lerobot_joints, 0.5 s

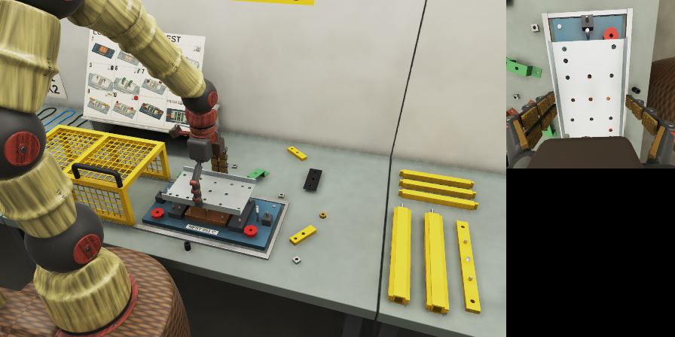R joints 18 -8 33 116 0 38 76, 407 -124 917, 0 -1 -100, -100 6 0, 129. Torso joints 156. Camera -364 -461 1603, 77 22 -60, 25 -97 -2
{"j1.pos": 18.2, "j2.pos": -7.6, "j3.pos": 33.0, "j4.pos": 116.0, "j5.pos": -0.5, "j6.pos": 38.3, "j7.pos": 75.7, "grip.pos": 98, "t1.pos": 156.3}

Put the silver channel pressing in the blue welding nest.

{"j1.pos": 18.2, "j2.pos": -4.8, "j3.pos": 35.4, "j4.pos": 115.4, "j5.pos": -0.3, "j6.pos": 34.4, "j7.pos": 75.5, "grip.pos": 92, "t1.pos": 156.4}
